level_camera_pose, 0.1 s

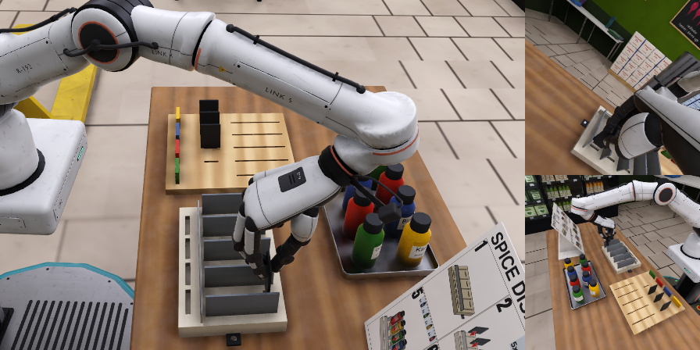R 53 681 576, -6 100 0, -99 -6 -14, 0, tips 21 56 176, 33 77 178, 8 76 178, -14 61 79, -31 60 72. Base. Camera 1644, 4 65 76, 100 -6 0
R513670394494600500401494486000t500500500i500500500m500500500r500500500l500500500 B500500500

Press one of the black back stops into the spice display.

R513673394495600500401495486000t502526490i498488495m500486493r499500500l501500500
